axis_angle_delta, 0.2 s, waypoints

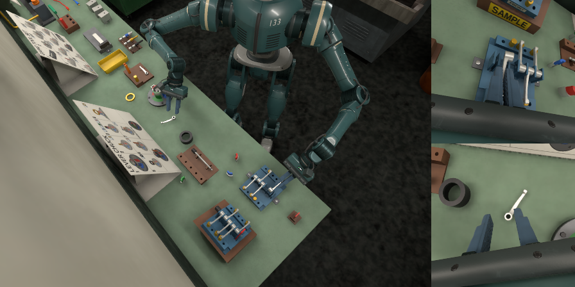R 438 -298 71, 54 -5 -84, -9 -100 -1, 34. L 635 238 72, 59 -52 -62, -48 -84 24, 4. Base. Camera 977 170 1062, -39 -20 -90, -32 94 -7

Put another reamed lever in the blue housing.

right position: 0.1 -0.3 -1.8; rotation: -0.70 0.62 -0.36 0.6
left position: 0.0 0.0 0.0; gripper: 0.0
base: 0.0 0.0 0.0
